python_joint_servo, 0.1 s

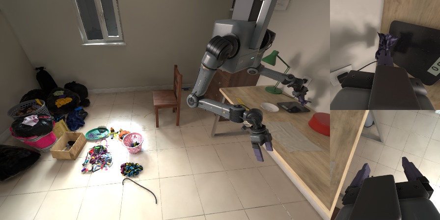R joints -16 8 0 123 -16 -71 21, 445 -249 983, 57 0 -82, 0 -100 0, 94. L joints -19 33 28 84 -9 -48 -32, 354 730 914, 34 59 -74, -37 -64 -68, 2. Torso joints 577. Base. Camera 506 -934 1607, -65 47 -60, 59 81 0
right.servo_j([-0.284, 0.136, 0.006, 2.140, -0.286, -1.235, 0.371])
right.gripper.move(0.094)
left.servo_j([-0.338, 0.568, 0.487, 1.469, -0.158, -0.840, -0.553])
left.gripper.move(0.002)
torso.move(0.577)
base.move(0.000, 0.000, 0.000)

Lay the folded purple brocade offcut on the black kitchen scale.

right.servo_j([-0.285, 0.134, 0.009, 2.140, -0.288, -1.235, 0.370])
left.servo_j([-0.301, 0.584, 0.440, 1.389, -0.117, -0.791, -0.567])
